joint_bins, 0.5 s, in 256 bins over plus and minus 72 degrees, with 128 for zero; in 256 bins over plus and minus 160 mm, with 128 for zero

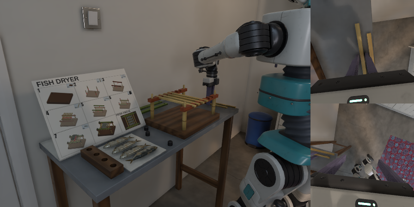R joints 101 67 -78 126 -73 105 -68, 340 -272 263, 0 0 -100, -77 -64 0, 128. L joints 73 7 -84 50 75 -82 76, 575 63 14, 0 -1 -100, 53 -85 0, 25. Torso joints 380. Base. Camera -530 732 412, 92 -25 -31, -27 -96 0

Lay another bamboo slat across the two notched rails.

128 128 128 128 128 128 128 255 129 130 128 131 128 127 129 0 128 128 128 128
